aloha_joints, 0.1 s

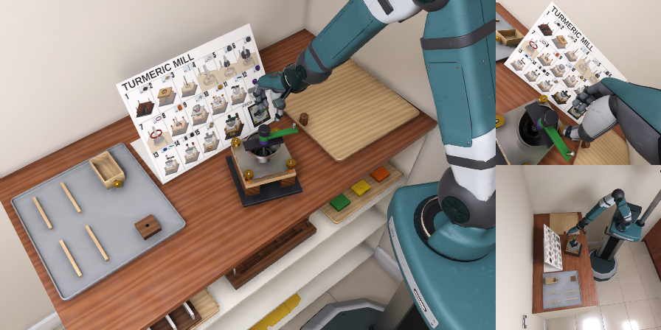R joints 63 24 125 -6 1, 303 -438 224, 1 1 -100, 45 -89 0, 42, tips 15 19 125, 24 75 125, 6 75 126. Torso joints 861. Base. Camera 485 351 1029, -10 -61 -78, -99 17 -1
[1.096, 0.427, 2.180, -0.107, 0.014, 0.43, 0.015, 0.019, 0.125, 0.024, 0.075, 0.125, 0.006, 0.075, 0.126, 0.861, 0.000, 0.000, 0.000]

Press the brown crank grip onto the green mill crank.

[1.114, 0.431, 2.169, -0.100, 0.014, 0.43, 0.015, 0.019, 0.125, 0.024, 0.074, 0.125, 0.006, 0.076, 0.126, 0.861, 0.000, 0.000, 0.000]
